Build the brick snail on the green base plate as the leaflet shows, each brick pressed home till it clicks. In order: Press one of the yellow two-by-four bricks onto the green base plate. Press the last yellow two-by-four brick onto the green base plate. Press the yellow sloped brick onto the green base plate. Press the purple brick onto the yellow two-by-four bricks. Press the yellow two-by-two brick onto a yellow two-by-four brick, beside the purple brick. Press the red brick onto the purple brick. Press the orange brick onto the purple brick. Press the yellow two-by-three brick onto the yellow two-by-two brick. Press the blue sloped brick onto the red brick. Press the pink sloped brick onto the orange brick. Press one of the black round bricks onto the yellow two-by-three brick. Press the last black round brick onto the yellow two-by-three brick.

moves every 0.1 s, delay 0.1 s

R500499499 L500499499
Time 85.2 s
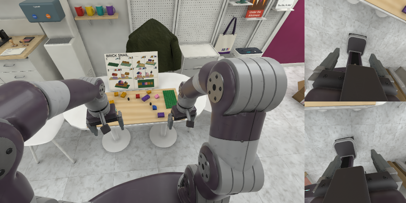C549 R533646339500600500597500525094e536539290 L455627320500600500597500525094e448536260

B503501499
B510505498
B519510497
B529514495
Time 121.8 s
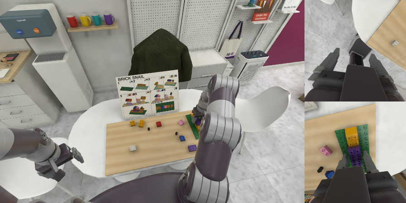C549 R575694376500600501598500519048e561582335 L415648290500600500583500556094e440537254

R500467499
R496457499499500500500
R476465499
R454478500500499500500
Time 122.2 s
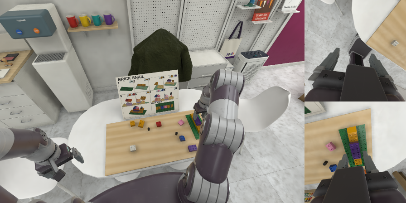C549 R573680376500600501598500519048e556571331 L415649290500600500583500556094e439537254

R441489499500498500500
R437494498499498501496
R436497498499498501500
R435499499500498501500
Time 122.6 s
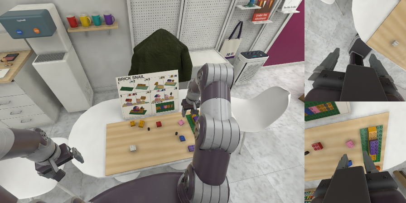C549 R548676376501600500598499521043e542567330 L415649290500600500583500556094e440537254

R435501499500498501500
R436503500500498501500
R436504499500498501500
R436505497500498501500
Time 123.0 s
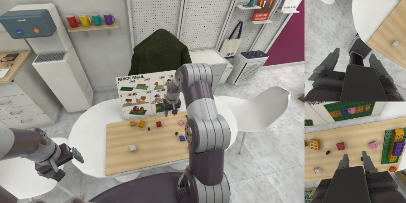C549 R521677376501600500597499524044e526569330 L415649290500600500583500556094e440537254

R438507496500498501500
R439510497500498501500
R440512498500498501500
R440513498501498501500
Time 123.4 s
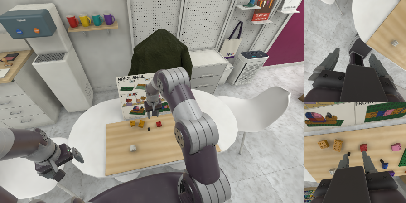C549 R494681376501600499596499527044e510575331 L415649290500600500583500556094e440537254

R445516497501498501500
R453518497500498501500
R463520499
R474520500501499502500
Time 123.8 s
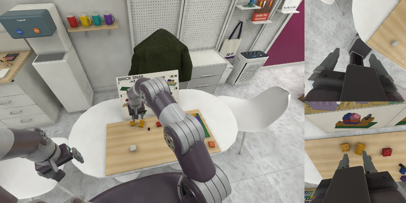C549 R472688375501600499596499529044e498587331 L415649290500600500583500556094e440537254

R486517500
R495512500
R499506500
R500502499500500500500
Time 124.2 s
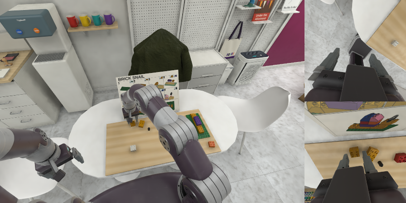C549 R467695375500600500595500530044e496592331 L415649290500600500583500556094e440537254

hold
hold
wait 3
R502499500
hold
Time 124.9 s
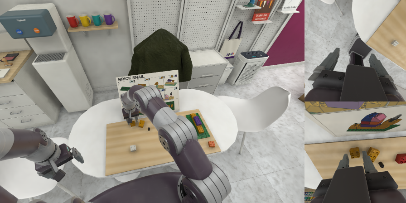C549 R467695375500600500595500530044e496592331 L415649290500600500583500556094e440537254

hold
hold
R501506499
R501513499
R501514499
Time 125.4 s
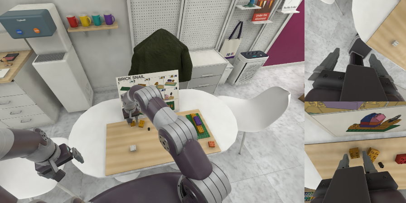C549 R467697375500600500595500530044e496594332 L415649290500600500583500556094e440537254

R501511500500500500478
hold
hold
hold
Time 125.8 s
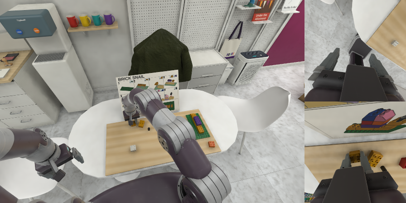C549 R467701375500600500595500530030e495597333 L415649290500600500583500556094e440537254

hold
R501492500
R502483500
R508469498
R517460496
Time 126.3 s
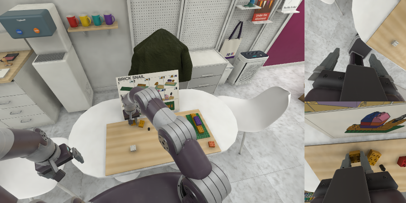C549 R468696375500600500595500530031e497590331 L415649290500600500583500556094e440537254

R533464494500501500500
R548473491
R557481489499502500500
R560486488
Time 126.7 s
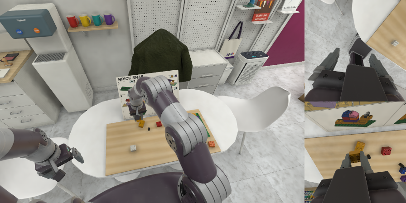C549 R483682373499600501596501529031e509574328 L415649290500600500583500556094e440537254

R560490491499502499500
R560492495
R561495495500502499500
R562498493500502499500
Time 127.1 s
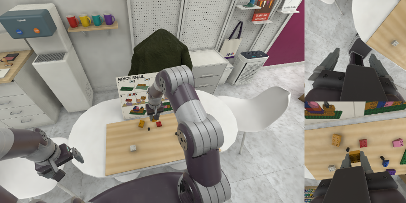C549 R509678370499600500596501526031e523566327 L415649290500600500583500556094e440537254

R560499492500502499500
R559499490499502499500
R561501490499502498500
R563504490500502498500
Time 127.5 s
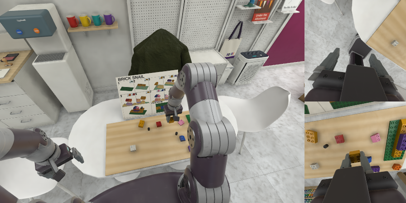C549 R534678366499600500597501524031e538564326 L415649290500600500583500556094e440537254

R564507490500502499500
R563509491500502499500
R558512493502502497500e534508503 Le500501500
R551516494504502495500
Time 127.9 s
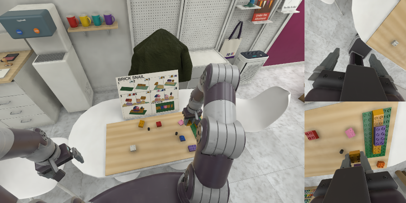C549 R561682363499600500598501521031e554566326 L415649290500600500583500556094e440537254

R540518494505501494500
R528517494506500493500
R516514495506500493500
R507511496505500495500
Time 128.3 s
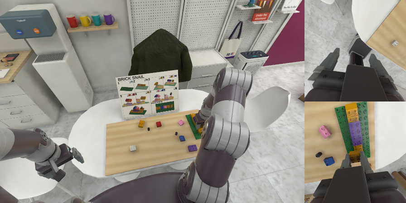C549 R576690361507599508598491519031e560571326 L415649290500600500583500556094e440537254

R502506498
hold
hold
hold
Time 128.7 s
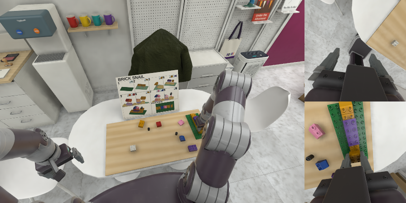C549 R577692360510599511597488519031e561572327 L415649290500600500583500556094e440537254

hold
hold
R498499499
hold
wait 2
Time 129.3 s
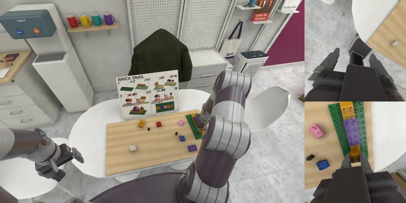C549 R577692360510599511597488519031e560572327 L415649290500600500583500556094e440537254

R500502499
R500505498
R502504499
R504501500
R503500502
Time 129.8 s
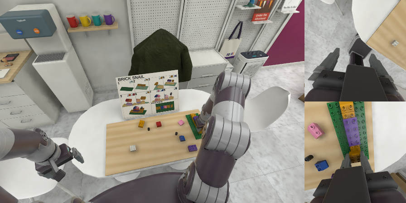C549 R578694360510599511597488519031e561573327 L415649290500600500583500556094e440537254

R501500504499500501500
R502501504494500505500
R501503502490500509500
R500506501493500507500
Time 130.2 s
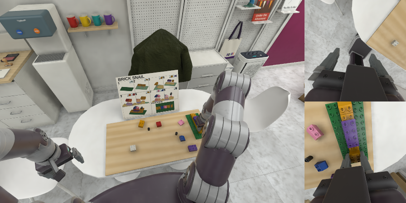C549 R579694361505600504598494520031e564575330 L415649290500600500583500556094e440537254

R499510499498500503500
R499509499500500501500
hold
hold
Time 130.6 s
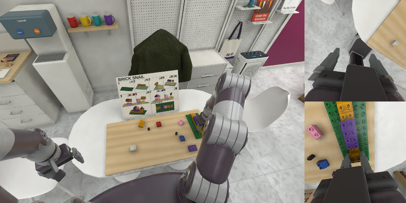C548 R579695362500600500598500520031e565577332 L415649290500600500583500556094e440537255

R500504498
R500502498500500500517
R499501498
hold
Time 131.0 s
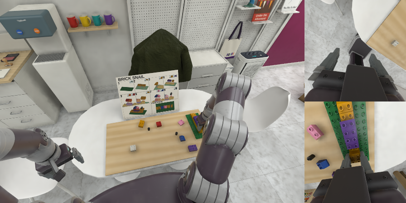C549 R579695361500600500598500520047e565577331 L415649290500600500583500556094e440537254

hold
R500497499
R500490500
R499481500
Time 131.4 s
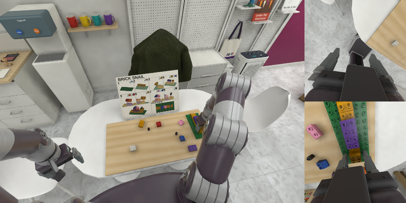C549 R578695361500600500598500520048e564576330 L415649290500600500583500556094e440537254

R498466499
R494455498
R474462501
R452477506499499501500
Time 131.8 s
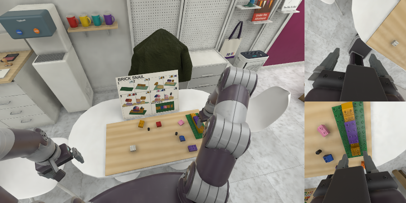C549 R576680362501600501598499520048e559564324 L415649290500600500583500556094e439537254

R441490510
R439499511
R439505511500499501500
R438508511
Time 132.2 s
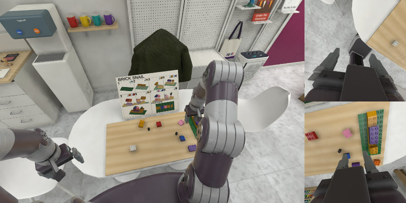C549 R552677366501600500598499521048e544563327 L415649290500600500583500556094e440537254

R437510511500499501500
R439512511500498501500
R445516509
R452520507501499501500
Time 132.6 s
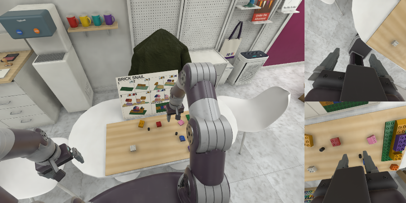C549 R526682371501600499597499523048e529569331 L415649290500600500583500556094e440537254

R462523505
R472524504
R484521502
R493516500
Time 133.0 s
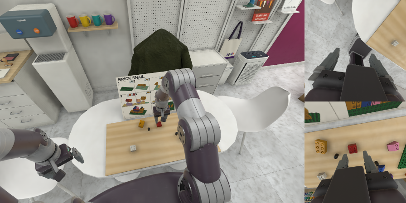C549 R511691373501600500597499523048e520578335 L415649290500600500583500556094e440537254

R498508499
hold
R500500500
hold
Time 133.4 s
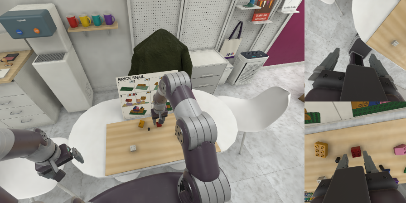C549 R510695374500600500597500523048e520580336 L415649290500600500583500556094e440537254

hold
R501506500
R502513500
R502514500
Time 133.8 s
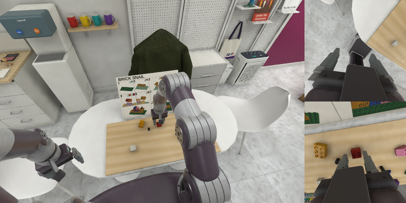C549 R510698374500600500597500523048e520582337 L415649290500600500583500556094e440537254

R501511499500500500474
R500505499
hold
hold
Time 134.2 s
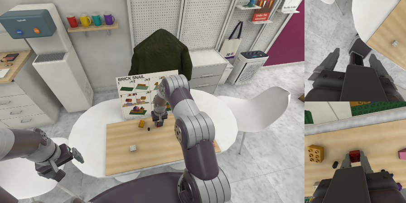C549 R510701374500600500597500523030e520584338 L415649290500600500583500556094e440537254

R501499499
R502492499
R506483500
R518475501
R532471502500501500500
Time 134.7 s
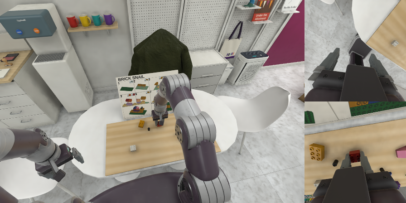C549 R513696374500600500597500523031e523579336 L415649290500600500583500556094e440537254

R544473503
R553478504
R558483505499501499500
R561487506
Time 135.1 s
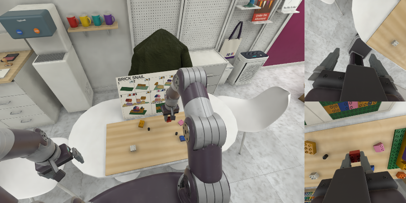C549 R532686376499600500598501522031e537572334 L415649290500600500583500556094e440537254

R561491506500501499500
R560494506
R553498505502501497500
R546502503504501495500
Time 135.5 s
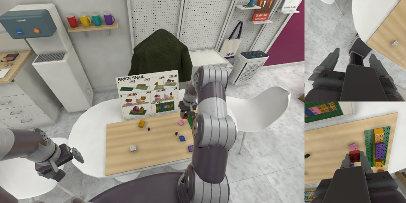C549 R558682378499600500598501521031e551573333 L415649290500600500583500556094e440537254

R537505502506501494500
R529507501506500494500
R519508500505500494500
R510508500504500495500
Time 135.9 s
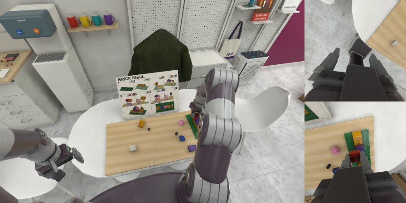C549 R572685380507599508598492520031e556574333 L415649290500600500583500556094e440537254

R504505500503500497500
hold
hold
hold
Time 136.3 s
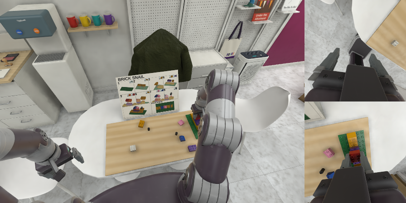C549 R574687380510599511597488519031e556575333 L415649290500600500583500556094e440537254

hold
R499501499
R499504499
R502503500
R504500501
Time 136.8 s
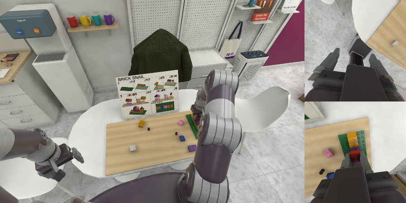C549 R574688380510599511597488519031e556576333 L415649290500600500583500556094e440537254

R502500502
R500500503499500501500
R500501504494501505500
R501502503490501509500
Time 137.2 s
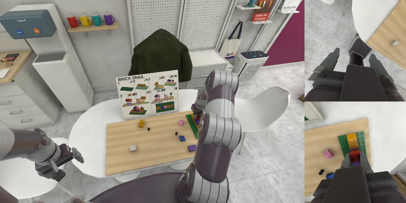C549 R575689382507600506598492519030e558578335 L415649290500600500583500556094e440537254

R501505501493500508500
R500508499
R500508499
hold
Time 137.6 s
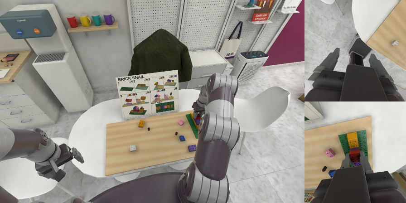C549 R575690382500600500598500519031e560582337 L415649290500600500583500556094e440537255

hold
hold
R500503499
R500500499500500500517
hold
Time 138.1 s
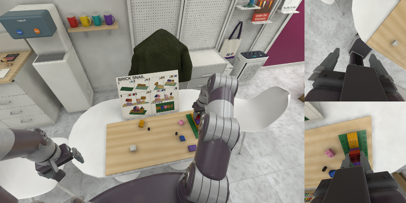C549 R575690382500600500598500519035e560582337 L415649290500600500583500556094e440537254

R500499499
hold
R500497498
R500491498
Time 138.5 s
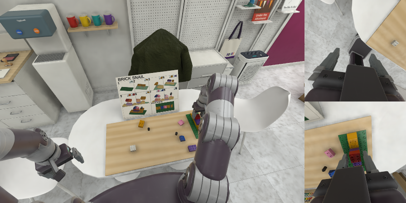C549 R575689382500600500598500519048e560582336 L415649290500600500583500556094e440537254

R500482498
R502469493
R505461485500501500500
R511472466500505500500
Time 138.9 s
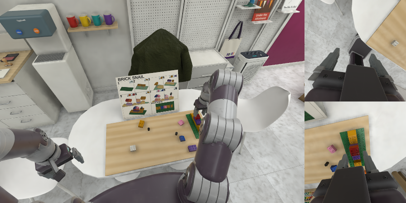C549 R576678378500600500598500519048e559572331 L415649290500600500583500556094e440537254

R516488449500508500500
R520503442500509500500
R521513441499509500500
R519521444499508500500
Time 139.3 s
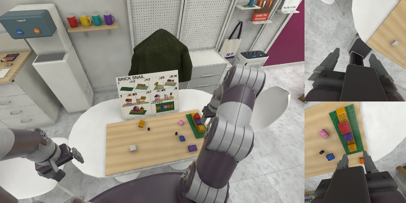C549 R584678356500600501600500506048e565564320 L415649290500600500583500556094e440537254

R516527449499508500500
R512529462499506500500
R508528476499504500500
R504523487499503499500
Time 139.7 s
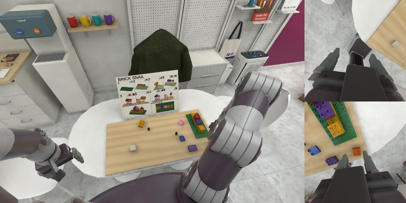C549 R590690340499600500600501497048e573569317 L415649290500600500583500556094e440537254

R501516494
R500508498
hold
R499499499
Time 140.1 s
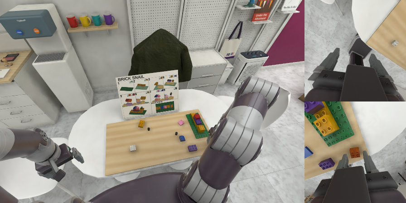C549 R590695338500600500600500496048e575572319 L415649290500600500583500556094e440537254

hold
R499500499
R500506499
R500513499
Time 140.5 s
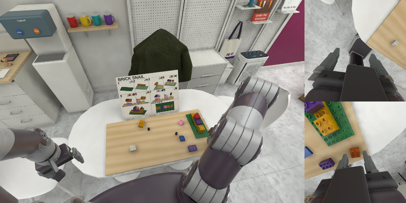C549 R590696338500600500600500496048e575573319 L415649290500600500583500556094e440537254

R500514499
R500511499501500500474
hold
R499501499
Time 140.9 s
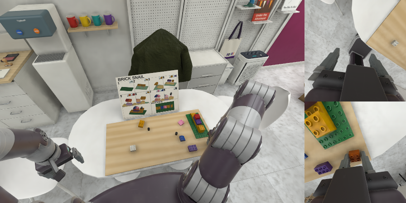C549 R590701338500600500600500496030e577577321 L415649290500600500583500556094e440537254

hold
R499498499
R499490500
R498478503500498500500
R495465512500496500500
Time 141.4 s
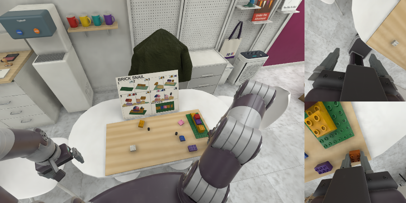C549 R590698338500600500600500496031e575573319 L415649290500600500583500556094e439537254

R492456522500493500500
R486459536499492500500
R481468547500491501500
R479481552501491503500
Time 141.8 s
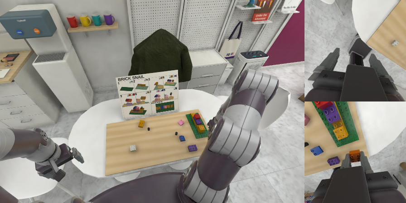C549 R586681351501600500600499507031e566564320 L415649290500600500583500556094e440537254

R482495549503492505500
R486510540504494507500
R490519528505495508500
R495519516505497507500
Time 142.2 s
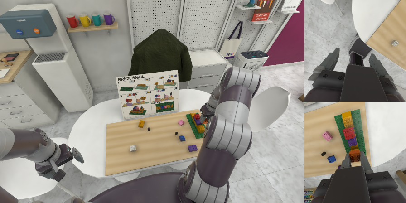C549 R579682369493600502598507517031e565572328 L415649290500600500583500556094e440537254

R499513505503499505500
R500507500502500503500
hold
hold
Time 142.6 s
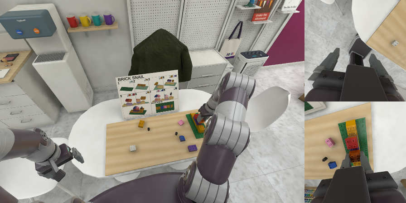C549 R578687372486599506597512520031e567576329 L415649290500600500583500556094e440537254

hold
hold
R500502501
R499505502
R496504501
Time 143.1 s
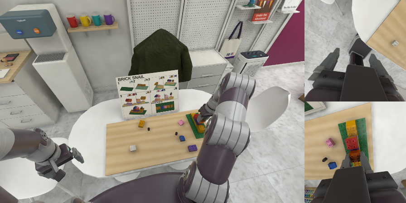C549 R578688373486599506597512520031e567577330 L415649290500600500583500556094e440537254

R495501500
R496501501
R497501503499500499500
R497502504496500493500
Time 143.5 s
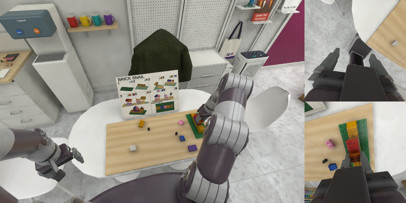C549 R577688373487599506597512519031e566578331 L415649290500600500583500556094e440537254

R496503503494500488500
R497507501496500490500
R498510500
R499508499
